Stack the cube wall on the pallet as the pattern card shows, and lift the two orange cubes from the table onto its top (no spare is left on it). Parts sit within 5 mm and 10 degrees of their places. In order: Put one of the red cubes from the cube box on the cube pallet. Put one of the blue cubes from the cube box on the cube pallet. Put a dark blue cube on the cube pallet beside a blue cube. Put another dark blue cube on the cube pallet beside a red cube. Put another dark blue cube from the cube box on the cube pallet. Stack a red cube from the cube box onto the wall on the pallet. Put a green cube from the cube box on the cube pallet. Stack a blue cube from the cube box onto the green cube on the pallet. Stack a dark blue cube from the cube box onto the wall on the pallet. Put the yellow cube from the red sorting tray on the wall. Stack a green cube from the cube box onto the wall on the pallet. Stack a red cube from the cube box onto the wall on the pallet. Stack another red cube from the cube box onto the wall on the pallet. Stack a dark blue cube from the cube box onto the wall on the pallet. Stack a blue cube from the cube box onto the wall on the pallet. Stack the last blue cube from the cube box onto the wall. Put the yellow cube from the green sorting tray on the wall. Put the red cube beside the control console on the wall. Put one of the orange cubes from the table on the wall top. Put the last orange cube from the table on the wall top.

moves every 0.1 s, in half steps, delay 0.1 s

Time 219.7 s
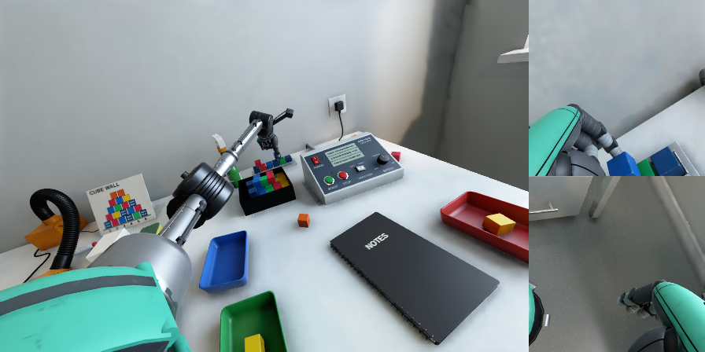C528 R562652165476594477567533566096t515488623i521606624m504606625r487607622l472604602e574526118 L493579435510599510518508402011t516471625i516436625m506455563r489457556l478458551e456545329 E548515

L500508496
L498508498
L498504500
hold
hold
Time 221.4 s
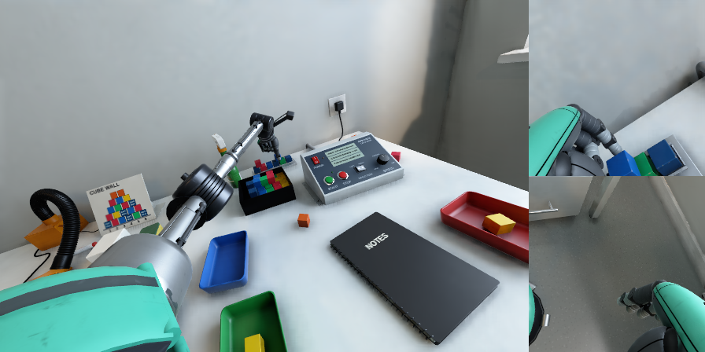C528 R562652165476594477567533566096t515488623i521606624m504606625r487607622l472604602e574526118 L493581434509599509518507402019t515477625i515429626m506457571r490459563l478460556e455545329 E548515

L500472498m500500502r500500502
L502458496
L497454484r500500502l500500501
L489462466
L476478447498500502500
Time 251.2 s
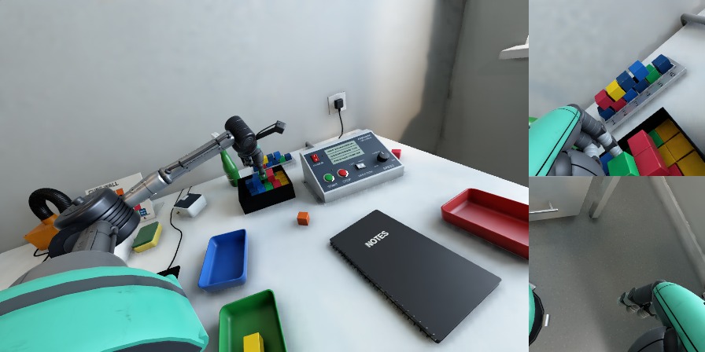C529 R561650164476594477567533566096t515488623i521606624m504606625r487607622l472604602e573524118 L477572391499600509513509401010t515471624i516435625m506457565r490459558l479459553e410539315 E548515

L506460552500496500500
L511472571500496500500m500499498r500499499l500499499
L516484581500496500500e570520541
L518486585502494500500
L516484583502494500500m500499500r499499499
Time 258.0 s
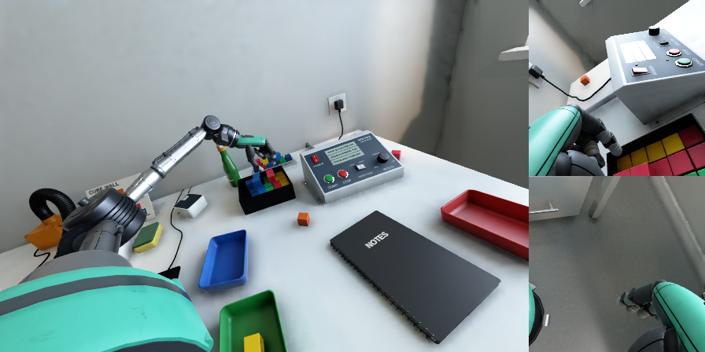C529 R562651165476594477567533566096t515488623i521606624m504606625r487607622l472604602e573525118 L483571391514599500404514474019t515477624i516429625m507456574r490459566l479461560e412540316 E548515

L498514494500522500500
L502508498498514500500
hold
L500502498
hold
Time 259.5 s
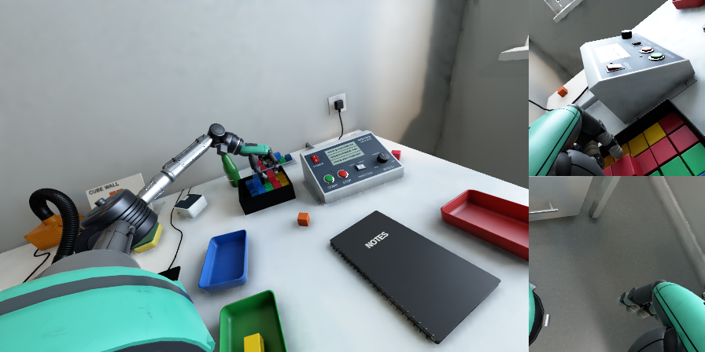C529 R562651165476594477567533566096t515488623i521606624m504606625r487607622l472604602e574525118 L484578391514599498402514485016t515475624i516432625m506456574r490459566l479461560e415543318 E548515

L498506500
L500502500
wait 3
Lt500496500i500503500
Lt500494500i500506500
Lt500494500
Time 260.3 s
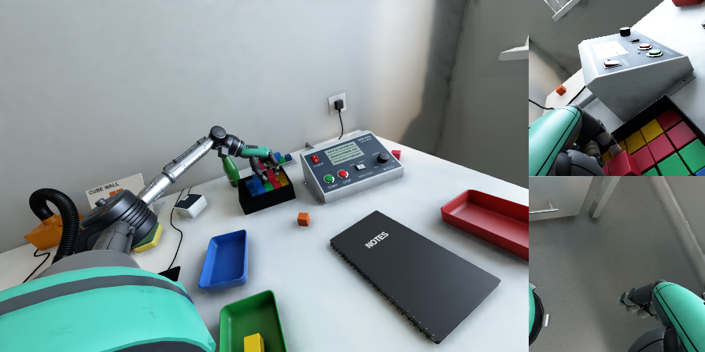C529 R562651165476594477567533566096t515488623i521606624m504606625r487607622l472604602e574525118 L484579391514599499402514485016t515475625i515431626m506456574r490460566l478461560e415543318 E548515

Lt500499500
Lt500495498i501506498
Lt501490497i502510497m500500497r500500497l501500498
Lt501485496i502513496
Lt501486496m500500497r500500497l501500497
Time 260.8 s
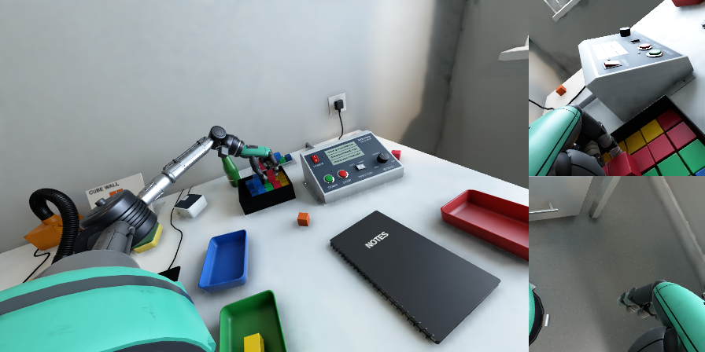C529 R562651165476594477567533566096t515488623i521606624m504606625r487607622l472604602e574525118 L484579391514599499402514485011t515472624i515435625m506456573r490460565l479461559e415543318 E548515

L498498500m500500497r500500497l501500497
L498490500m500500497
L498480498m500500497r500500497l500500498
L500470498m500500497r500500497l500500498
L500466498500498500500
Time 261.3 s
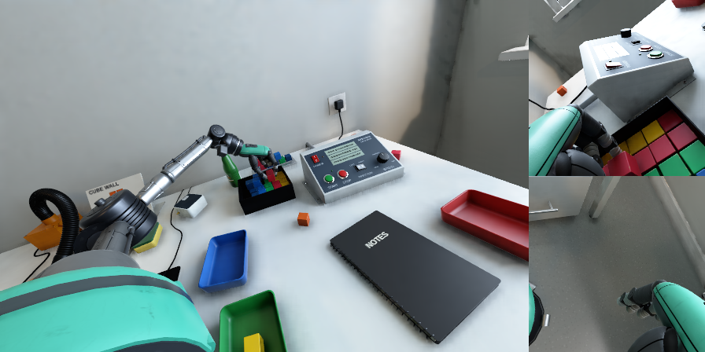C529 R562651165476594477567533566096t515488623i521606624m504606625r487607622l472604602e574525118 L484577390514599498402514485010t515471624i515435625m507456568r490460560l479461555e415543318 E548515

L504468498500490500500m500500497r500499497l500499498
L508472498500478500500
L508476500500468500500m500500497l500499498
L508480504500462500500
L510482506500460500500m500499498r500499499l500499499
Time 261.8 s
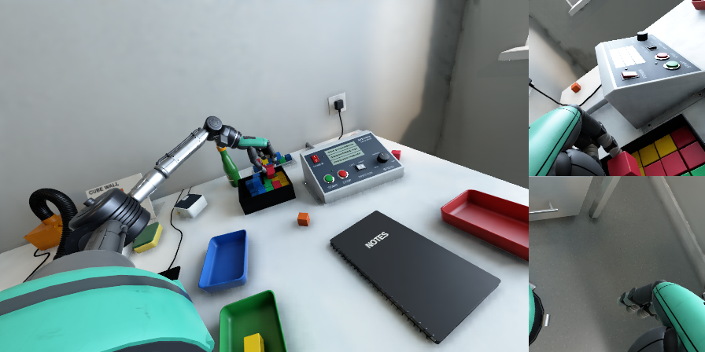C529 R562651165476594477567533566096t515488623i521606624m504606625r487607622l472604602e574525118 L485570390514599501406514469010t515471624i515435625m507456564r490459557l478459552e411539315 E548515

L512486509500460500500
L513488513500460500500
L513490519500460500500r499499499
L517492527500460500500
L521496531502460500500
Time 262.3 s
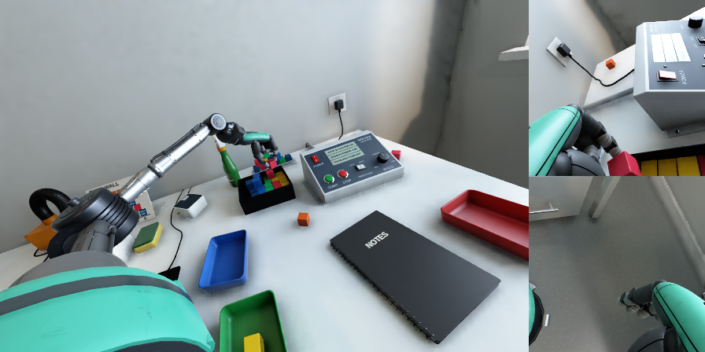C529 R562651165476594477567533566096t515488623i521606624m504606625r487607622l472604602e574525118 L488567394513599505422513439011t515471624i515435625m507455563r490458556l478459551e410539315 E548515

L521496533502460500500
L521494531502460500500e527510519
L519494533500460500500
L517494533500460500500
L517500533500460500500
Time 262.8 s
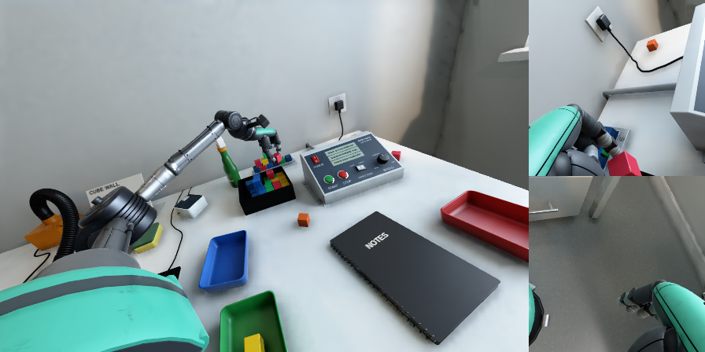C528 R562652165476594477567533566096t515488623i521606624m504606625r487607622l472604602e574525118 L494566402510599509447513416011t515471624i515435625m507455563r489458556l478459551e419543320 E548515

L519500535502460502500
L517498535502460502500
L515498533500460500500
L514500537500460500500
L516504545500460500500
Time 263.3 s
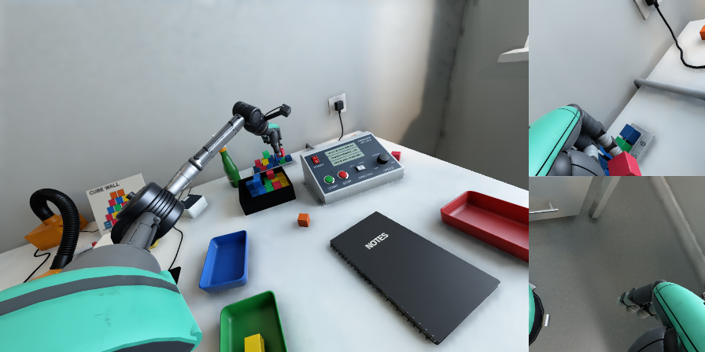C528 R562652165476594477567533566096t515488623i521606624m504606625r487607622l472604602e574525118 L498566411507599512479513403011t515471624i515435625m507455563r489458556l478459551e432547325 E548515

L514508555502460502500
L509512562502460502500
L507514566500462502500
L505516566500466500500
L499514560502478500500
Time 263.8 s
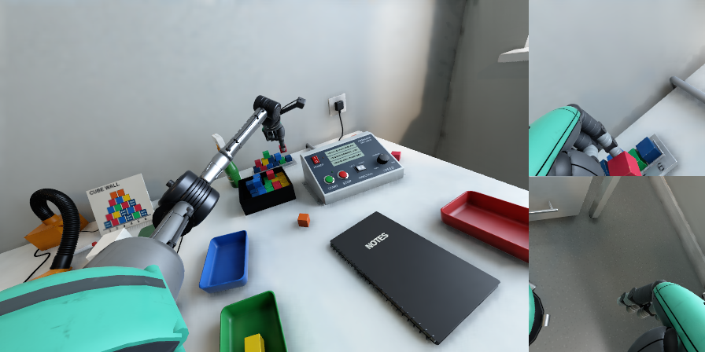C529 R562651165476594477567533566096t515488623i521606624m504606625r487607622l472604602e574525118 L501568425502599513512513402011t515471624i515435625m507455563r489458556l478459551e455545329 E548515

L494512552
L492512540
L493514526
L495514514
L498512506
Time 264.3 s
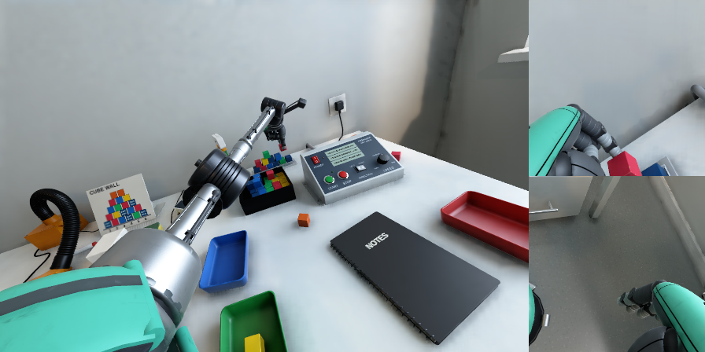C528 R562652165476594477567533566096t515488623i521606624m504606625r487607622l472604602e574525118 L500572435501599514519513403011t515471624i515435625m507455563r489458556l478459551e468539328 E548515

L498508502
L498504500500500502500
hold
hold
hold
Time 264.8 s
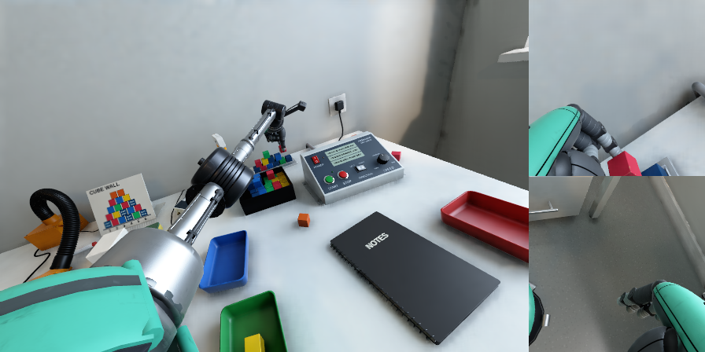C528 R562652165476594477567533566096t515488623i521606624m504606625r487607622l472604602e574525118 L500573436501599514519514403011t515471624i515435625m507455563r489458556l478459551e469539328 E548515

L502502498
L504506496498500498500
L502514498
L500520500
L500522500
L500520500
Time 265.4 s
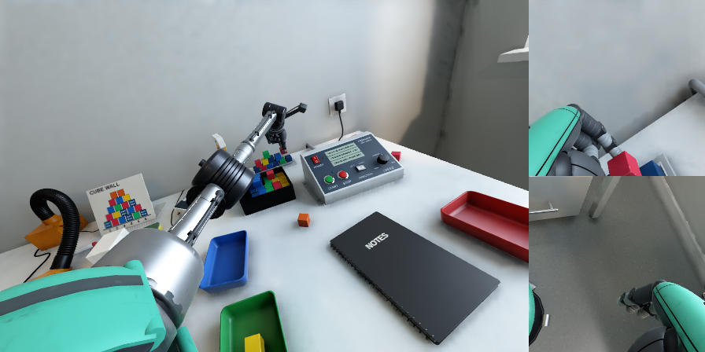C528 R562652165476594477567533566096t515488623i521606624m504606625r487607622l472604602e574525118 L500577436501599513519513403011t515471624i515435625m507455563r489458556l478459551e469541328 E548515

L500518500
L500516498
L502514498
L500510500
hold
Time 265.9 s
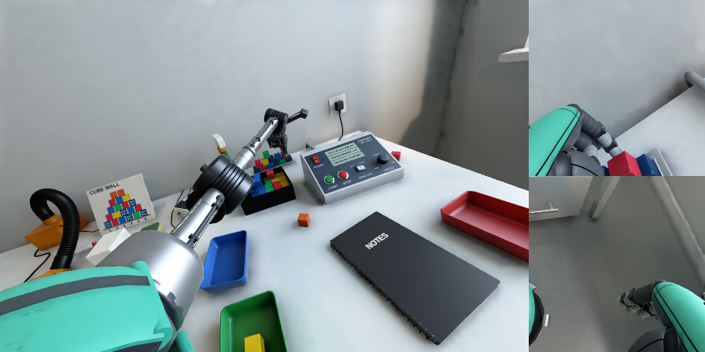C528 R562652165476594477567533566096t515488623i521606624m504606625r487607622l472604602e574525118 L501581435501599513519513403010t515471624i515435625m507455563r489458556l478459551e468543328 E548515

hold
Lt501491498i501510498
Lt500497499i500503499
L500506500t500501500i500499500
Lt500501500i500499500
Lt500502500i500498500
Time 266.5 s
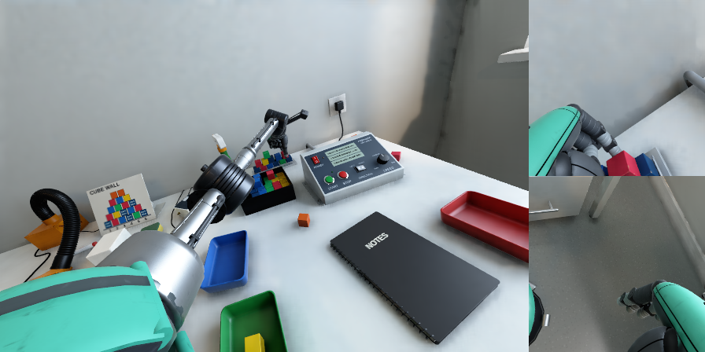C528 R562652165476594477567533566096t515488623i521606624m504606625r487607622l472604602e574525118 L501581435501599513519513403013t515472624i515433625m507455563r489458556l478459551e468543328 E548515

L500498500t500502500i500498500
Lt500504500i500496500
Li500497500m500500502r500501501l500501501
Lt500503500m500501506r501503503l500501504
Lm500502507r500502506l500501503
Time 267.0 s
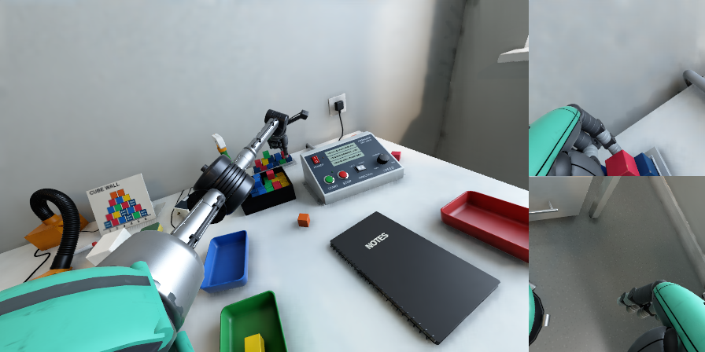C529 R562651165476594477567533566096t515488623i521606624m504606625r487607622l472604602e574525118 L501581435501599513519513403019t515476624i515429625m507455565r490459557l478459552e468543328 E548515

L500498500m500501507r500501505l501501506
L500492500t500501500m499500506l501501504
L500482500m500500502r500500502l501501504
L502468496m500500502r500500502
L505458488m500500502r500500502
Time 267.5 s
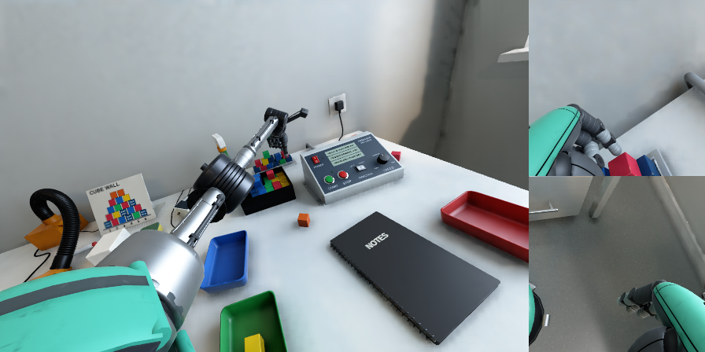C529 R562651165476594477567533566096t515488623i521606624m504606625r487607622l472604602e574525118 L501579435501599513519513403019t515477624i515429625m506457572r490460563l479461558e468542328 E548515

L501454476500508502500r500500502l500500501e446506508
L496460464500516504500r500500502
L486476449498526504500
L482484443498534504500
L479490439498540506500
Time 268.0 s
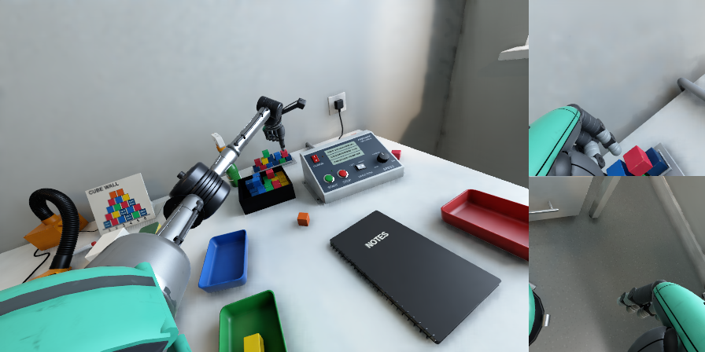C529 R562651165476594477567533566096t515488623i521606624m504606625r487607622l472604602e573525118 L499569426501599514503514401019t515477624i515429625m506457574r490460566l478461560e449545328 E548515

L481490437500542506500
L483494441500540506500
L480496449498540506500
L484498459498540504500
L485498467500542502500
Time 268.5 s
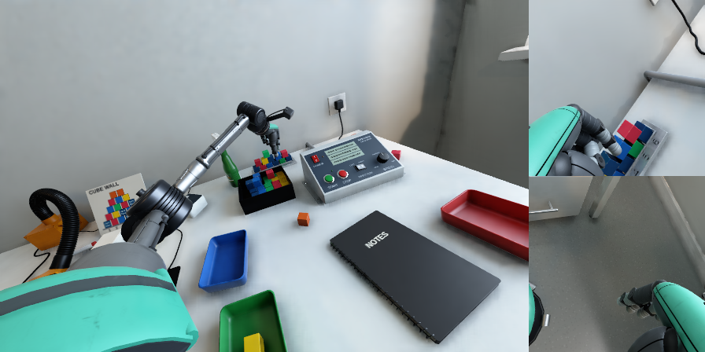C529 R562651165476594477567533566096t515488623i521606624m504606625r487607622l472604602e574525118 L493568413500599514469514406019t515477624i515429625m506457574r490460566l478461560e428546324 E548515

L487500475500542500500
L485502479500540502500
L487502479500540502500
L487502477502540502500
L487502477502540500500
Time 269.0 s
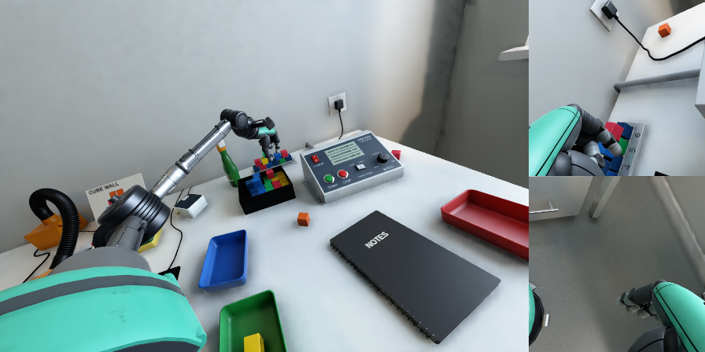C529 R562651165476594477567533566096t515488623i521606624m504606625r487607622l472604602e573525118 L490568407503599515438514423019t515477624i515429625m506457574r490460566l478461560e419544320 E548515

L485504477500540500500
L485502479500540502500
L485502481502540502500
L487502479502540502500
L487506479502538502500
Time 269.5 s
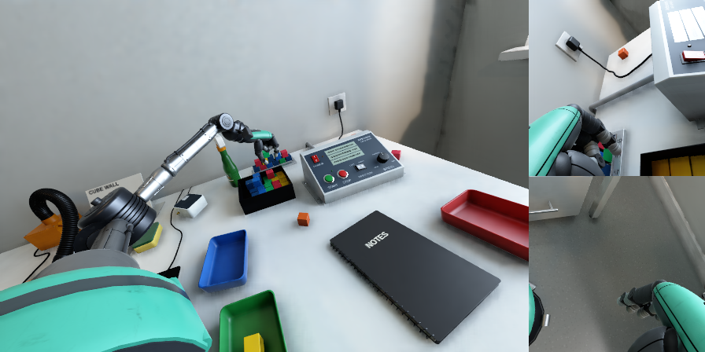C529 R562651165476594477567533566096t515488623i521606624m504606625r487607622l472604602e573525118 L487569402507599515415514449019t515477624i515429625m506457574r490460566l478461560e414542317 E548515

L487506479500538502500
L489508479500538500500
L491512484500536500500
L491516488500532500500
L492516492500524500500
